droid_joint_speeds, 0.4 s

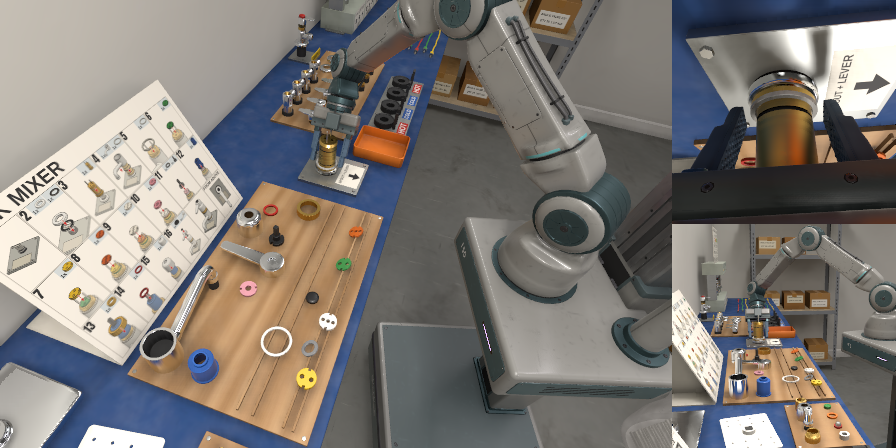R joints 47 48 -4 88 32 66 39, 475 -325 32, 16 50 -85, -95 30 0, 63. Torso joints 531. Camera 499 431 641, -6 -66 -75, -100 -1 9

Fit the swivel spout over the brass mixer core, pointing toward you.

[-0.02, -0.16, -0.03, -0.02, -0.03, 0.15, 0.09, 0.43, 0.000]
